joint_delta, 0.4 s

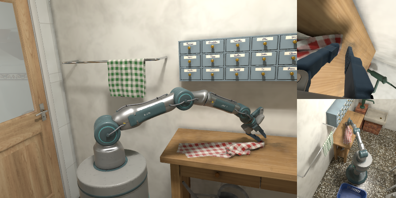R joints 99 69 46 5 23 100, -107 -911 917, -7 -67 -74, -37 -67 64, 22. Torso joints 186. Camera -977 181 1509, 90 -37 -25, -40 -92 -7

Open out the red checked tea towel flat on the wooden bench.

R514400601557585187500
